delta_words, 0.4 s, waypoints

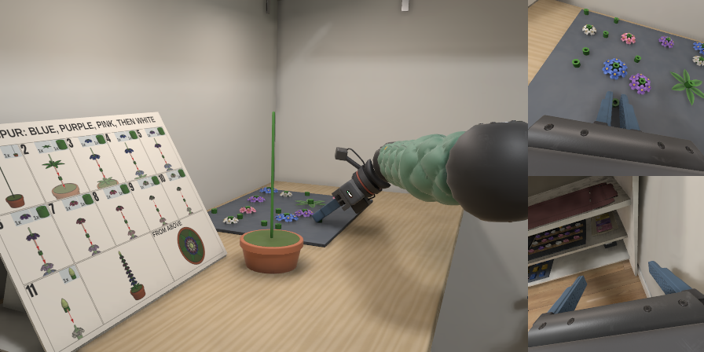R 702 517 1229, -74 54 40, 47 0 88, 110. L 132 296 1126, -70 64 32, 41 0 91, 13. Base. Camera 1082, 0 18 98, 100 -1 0

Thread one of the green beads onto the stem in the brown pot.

L up 58 near 9 ccw 2 close 4 B500500500
